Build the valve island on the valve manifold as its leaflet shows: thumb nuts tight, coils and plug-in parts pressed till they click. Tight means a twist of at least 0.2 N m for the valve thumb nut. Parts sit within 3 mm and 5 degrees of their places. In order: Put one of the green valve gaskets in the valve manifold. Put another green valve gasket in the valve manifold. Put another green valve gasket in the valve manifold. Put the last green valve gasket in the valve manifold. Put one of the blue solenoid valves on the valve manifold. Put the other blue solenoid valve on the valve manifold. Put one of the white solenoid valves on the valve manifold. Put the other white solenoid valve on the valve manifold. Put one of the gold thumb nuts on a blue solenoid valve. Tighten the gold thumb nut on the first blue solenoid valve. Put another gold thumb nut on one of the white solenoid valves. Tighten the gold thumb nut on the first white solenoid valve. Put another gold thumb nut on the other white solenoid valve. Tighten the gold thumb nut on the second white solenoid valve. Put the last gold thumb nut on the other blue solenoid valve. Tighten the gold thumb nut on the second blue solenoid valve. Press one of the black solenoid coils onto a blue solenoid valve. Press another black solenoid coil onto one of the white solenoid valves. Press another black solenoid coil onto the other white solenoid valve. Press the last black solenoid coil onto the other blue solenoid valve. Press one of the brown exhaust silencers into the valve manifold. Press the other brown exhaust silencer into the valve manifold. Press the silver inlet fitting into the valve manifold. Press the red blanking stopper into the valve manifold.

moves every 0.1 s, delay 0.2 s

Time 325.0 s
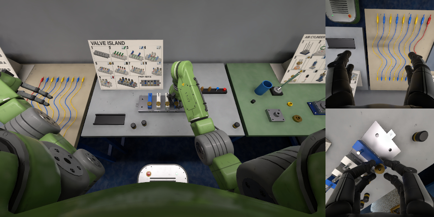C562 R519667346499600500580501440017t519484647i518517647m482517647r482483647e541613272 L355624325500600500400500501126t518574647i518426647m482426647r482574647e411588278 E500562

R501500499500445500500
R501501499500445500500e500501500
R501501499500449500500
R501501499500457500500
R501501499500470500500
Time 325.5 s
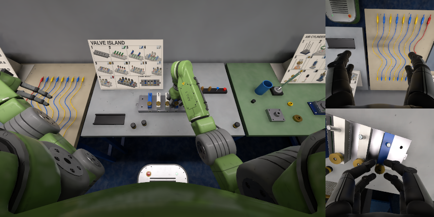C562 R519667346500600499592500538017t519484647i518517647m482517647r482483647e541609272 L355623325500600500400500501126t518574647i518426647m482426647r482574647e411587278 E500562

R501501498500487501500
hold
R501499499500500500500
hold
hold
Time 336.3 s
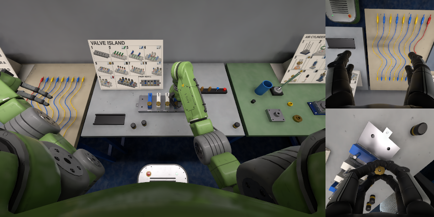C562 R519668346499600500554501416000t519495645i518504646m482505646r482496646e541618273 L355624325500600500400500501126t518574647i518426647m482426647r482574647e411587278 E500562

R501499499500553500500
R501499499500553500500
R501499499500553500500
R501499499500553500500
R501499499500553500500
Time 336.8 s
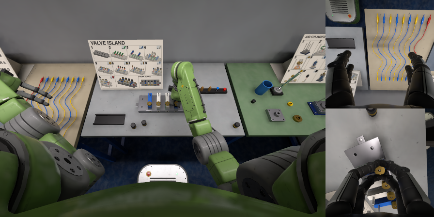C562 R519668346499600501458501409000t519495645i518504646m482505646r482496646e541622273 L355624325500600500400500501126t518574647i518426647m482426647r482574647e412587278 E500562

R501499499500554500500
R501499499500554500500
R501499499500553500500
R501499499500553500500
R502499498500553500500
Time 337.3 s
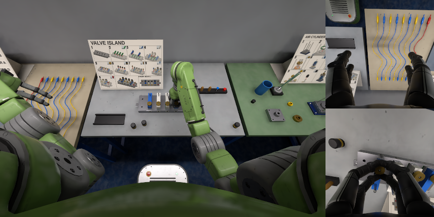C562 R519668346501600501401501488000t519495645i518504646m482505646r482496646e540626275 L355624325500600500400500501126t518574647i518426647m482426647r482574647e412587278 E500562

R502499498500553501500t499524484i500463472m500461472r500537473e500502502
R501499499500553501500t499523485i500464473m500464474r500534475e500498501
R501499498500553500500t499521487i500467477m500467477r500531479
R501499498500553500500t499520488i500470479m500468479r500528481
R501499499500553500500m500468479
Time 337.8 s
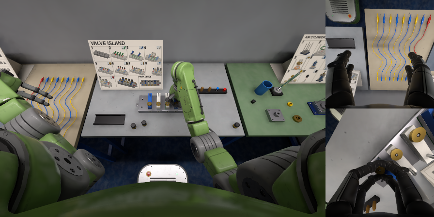C562 R519669346501600500436501577000t519496645i518503646m482505646r482498645e540629275 L355625325500600500400500501126t518574647i518426647m482426647r482574647e412588278 E500562

R501500500500550500500t500522487i500467477m500467477r500529480
R501500499500543500500t500520488i500470479m500467478r500527481
R501499499500530500500r500526482
R501499498500514500500t499522487i500468477m500465476r500528480
Rt499520489i500471480m500466478r500527483
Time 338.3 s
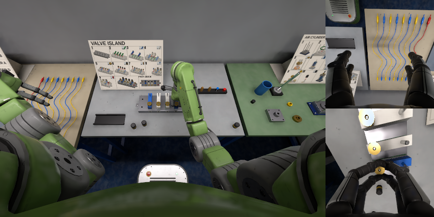C562 R519669346501600499525501597000t519496645i518503646m482507647r482500644e540632276 L355625325500600500400500501126t518574647i518426647m482426647r482574647e412588278 E500562

Rt499523486i500467476m500462474r500530479
Rt500526483i500464472m500458469r500533475
Rt500527482i500463470m500457467r500535473
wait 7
Rt499527482i500463471m500458468r500534474
R501500499t499516490i500476484m500471481r500520486
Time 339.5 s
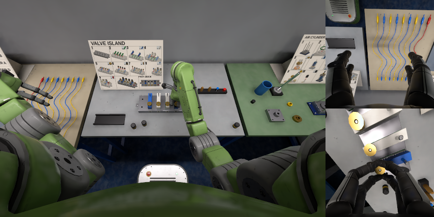C562 R519669346501600499536501593000t519495645i518502645m482508648r482500644e540633276 L356625325500600500400500501126t518574647i518426647m482426647r482574647e412588278 E500562

Rt499495498i500503497m500497494r500495498
R501498499t499481501i500522501m500515498r500477502
R501493499t500481502i500524503m500516500r500476504
R501489499501499501500t500487502i500523503r500479504
R501489499501492501500i500509501r500491501
R502491500500484500500i500502500r500498500
R502495502500473500500
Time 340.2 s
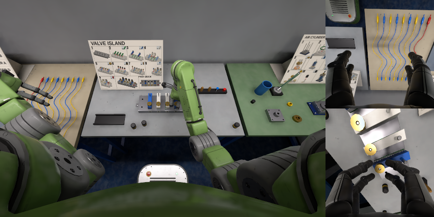C562 R519666346500600499535501594031t518476647i518523647m482522646r482477647e540631277 L355625325500600500400500501126t518574647i518426647m482426647r482574647e412588278 E500562

R502499503500463500500
R502500503500457500500i500499500
R502499503500455500500
R503499503500454500500
R503500503501455500500
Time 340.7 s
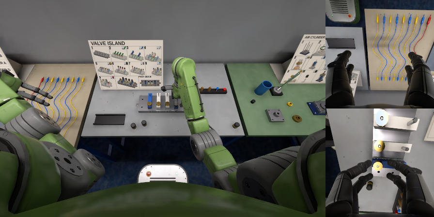C562 R520665347501600499480501598034t518475647i518525647m482524647r482475647e540628277 L355625325500600500400500501126t518574647i518426647m482426647r482574647e412588278 E500562

R503500503501460500500
R502500502500466500500
R502504501500476500500
R502507500501485500500
R501509500501493500500
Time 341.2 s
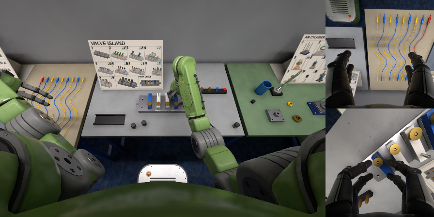C562 R520665350501600500416501555034t518475647i518525647m482524647r482475647e540624278 L355625325500600500400500501126t518574647i518426647m482426647r482574647e411588278 E500562

R501509499500498500500
R501505499
R501501499
hold
hold
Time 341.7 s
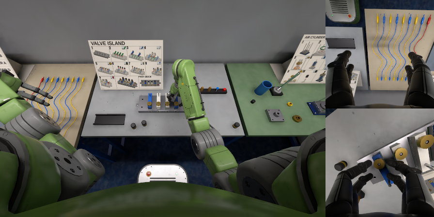C562 R521669350501600500410501543034t518475647i518525647m482524647r482475647e540626278 L355625325500600500400500501126t518574647i518426647m482426647r482574647e412588278 E500562

hold
R502499499t500505500i500495500m500495500r500505500
hold
R502499500t500505500i500495500m500495500r500505500
Rt500505500i500495500m500495500r500505500
R501499499500501500500t500505500i500495500m500495500r500505500
Rt500500499i500499500m500495500r500505500
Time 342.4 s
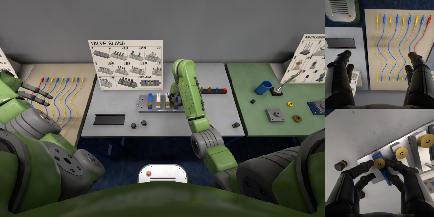C562 R521669350501600500410501543024t518480647i518520647m482519647r482480647e540626278 L355625325500600500400500501126t518574647i518426647m482426647r482574647e412588278 E500562

Rt500500499i500500499m500495500r500505500
R501500499m500495500r500505500
Rm500495500r500505500
Rm500495500r500505500
Rm500495500r500505500
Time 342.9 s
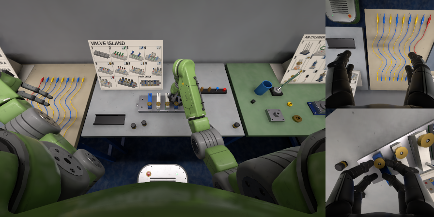C562 R521669350501600500410501544024t518480647i518520646m482512647r482488647e540626278 L355625325500600500400500501126t518574647i518426647m482426647r482574647e412588278 E500562

Rm500495500r500505500
Rt500505498i500493498m500493497r500507497
Rt500518493i500475490m500477487r500523487
Rt500528486i500462479m500464474r500536474
Rt500531483i500458473m500461469r500539469
Rt500531483
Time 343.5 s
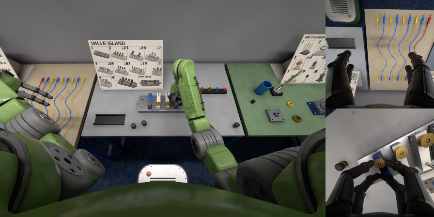C562 R521669350501600500410501544020t518482646i518518646m482505646r482495646e540626278 L355625325500600500400500501126t518574647i518426647m482426647r482574647e412588278 E500562

Ri500458474r500538470
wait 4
R500498499
hold
hold
R501498499500506500500
R502498498500513500500
R503498498500516500500
R503498498500516500500
R503498498500516500500
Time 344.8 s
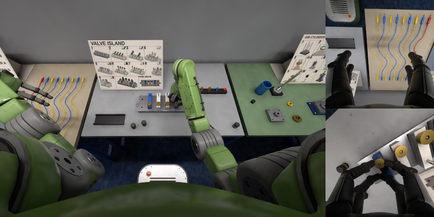C562 R521669350501600500414501552018t518483646i518517646m482504645r482495645e540627278 L355625325500600500400500501126t518574647i518426647m482426647r482574647e411588278 E500562

R503498498500516501500
R503498498500516501500
R502498498500516500500
R502498497500517500500
R502498497500517500500
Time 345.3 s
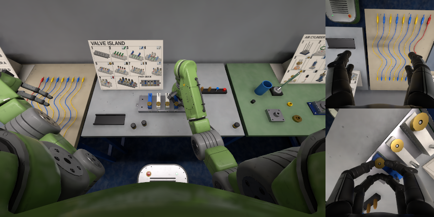C562 R523669349501600500433501574018t518483646i518517646m482504645r482495645e541628277 L355625325500600500400500501126t518574647i518426647m482426647r482574647e411588278 E500562

R502498497500516500500
R502498497500516500500
R502498497500516500500
R502498497500516501500
R502498498500510501500
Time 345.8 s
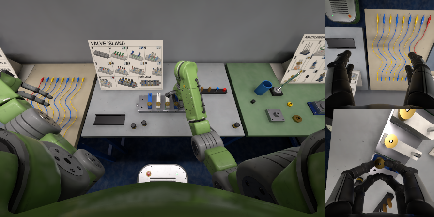C562 R523669348501600500458501591018t517483646i518517646m482504645r482495645e541629276 L355625325500600500400500501126t518574647i518426647m482426647r482574647e411588278 E500562

R501498499
hold
hold
R501498499500502500500t501516494i499476490m500478488r500522488
Rt500499500i500499500m500499500r500501500
R501499499i500501500m500501500r500499500
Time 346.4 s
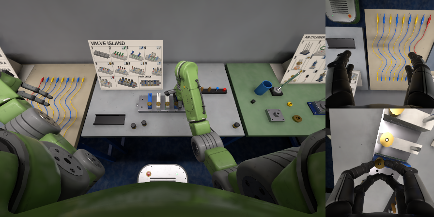C562 R523669347501600499471501596018t517483646i518517646m482504645r482495645e541630276 L355625325500600500400500501126t518574647i518426647m482426647r482574647e411588278 E500562

R501498499t500499499m500501499r500499499
R501493498500500500500t500499499i500501499m500501499r500499499
R500487497t500499500i500502500m500502500r500498500
R493485494500497500500t501492500i500509500m500512500r500487500
R483486491500494500500t501491501m500518501r500482501
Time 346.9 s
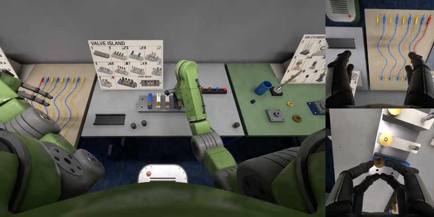C562 R523668347501600499472501596024t517480646i518520646m482507646r482492645e541629276 L355625325500600500400500501126t518574647i518426647m482426647r482574647e411588278 E500562

R467491484500491500500t501495500i500505500m500516501
R453496478500487500500t501500501r500491501
R446500474500484500500t501502500i500499500
R443502472500483500500
R443506472500483501500m500501500
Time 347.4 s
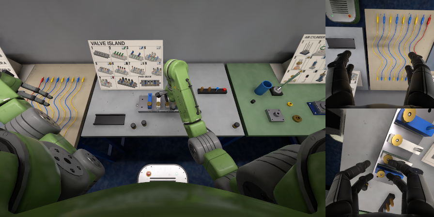C562 R509662341502600500459501591039t518472646i518527646m482525647r482475646e537626274 L355625325500600500400500501126t518574647i518426647m482426647r482574647e411588278 E500562

R446511473499484501500
R456516478499487501500
R468519485500490501500
R483516492500494501500
R494511496
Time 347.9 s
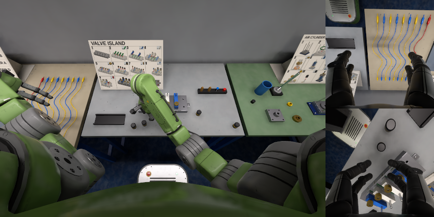C562 R480667327503600500434502575037t519474646i518527646m482527647r482474647e526629271 L356625325500600500400500501126t518574647i518426647m482426647r482574647e412588278 E500562

R500506498
R501503499
hold
Re504483496
R501500499
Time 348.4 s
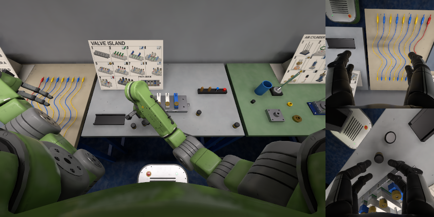C562 R475673325502600500430501571037t519474646i518527646m482527647r482474647e525632271 L356625325500600500400500501126t518574647i518426647m482426647r482574647e412588278 E500562

hold
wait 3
R502506499e502498497
R503514499500500501500
R503518498
R502518499
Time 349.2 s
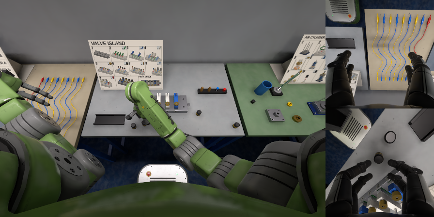C562 R475675325502600500430501571037t519474646i518527646m482527647r482474647e525632270 L356625325500600500400500501126t518574647i518426647m482426647r482574647e412588278 E500562

R501513499
R501508499
hold
R501500499
hold
